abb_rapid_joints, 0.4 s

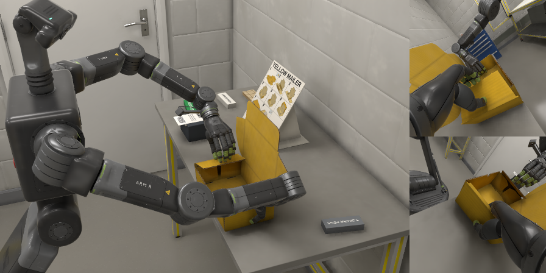R joints 60 14 -46 34 84 -93 -104, 533 -150 818, -3 4 -100, -40 92 4, 1, tips 21 54 117, 21 74 128, 2 66 126, -16 60 126, -31 93 108. L joints 87 39 -115 76 -11 45 80, 501 99 909, 2 -40 -92, -5 92 -40, 44, tips 17 -20 124, 21 -78 126, 4 -79 126, -12 -79 122, -28 -82 110. Torso joints 329. Base. Camera 76 -1186 1802, 24 82 -51, 95 -30 -3
T_ROB_R: MoveAbsJ [60.4,14.4,-45.8,34.3,83.8,-93.0,-103.8], vmax, fine, tool0;
T_ROB_R: g_MoveTo 1.5;
T_ROB_R: Set_thumb [20.8,53.6,116.8];
T_ROB_R: Set_index [21.4,74.0,127.5];
T_ROB_R: Set_middle [2.0,66.0,126.2];
T_ROB_R: Set_ring [-15.7,59.7,126.0];
T_ROB_R: Set_little [-30.5,93.4,107.8];
T_ROB_L: MoveAbsJ [87.3,39.0,-115.0,75.7,-11.4,44.6,80.2], vmax, fine, tool0;
T_ROB_L: g_MoveTo 43.5;
T_ROB_L: Set_thumb [16.6,-19.9,124.4];
T_ROB_L: Set_index [21.0,-78.2,125.9];
T_ROB_L: Set_middle [4.2,-78.6,125.7];
T_ROB_L: Set_ring [-12.4,-79.3,121.7];
T_ROB_L: Set_little [-27.8,-81.6,109.7];
Set_torso [328.6];
Set_base [0.0,0.0,0.0];

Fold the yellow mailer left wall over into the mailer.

T_ROB_R: MoveAbsJ [59.8,14.1,-45.9,32.3,83.6,-91.9,-105.9], vmax, fine, tool0;
T_ROB_R: g_MoveTo 0.0;
T_ROB_R: Set_thumb [23.2,79.0,96.2];
T_ROB_R: Set_index [21.4,71.1,127.7];
T_ROB_R: Set_middle [2.9,56.5,123.8];
T_ROB_R: Set_ring [-15.0,57.2,125.2];
T_ROB_R: Set_little [-30.2,94.6,107.3];
T_ROB_L: MoveAbsJ [90.6,34.0,-120.7,74.1,-15.5,41.4,86.0], vmax, fine, tool0;
T_ROB_L: g_MoveTo 63.6;
T_ROB_L: Set_thumb [14.4,-5.0,124.2];
T_ROB_L: Set_index [21.1,-83.1,125.5];
T_ROB_L: Set_middle [4.2,-83.3,125.5];
T_ROB_L: Set_ring [-12.4,-82.8,121.6];
T_ROB_L: Set_little [-27.8,-85.5,109.7];
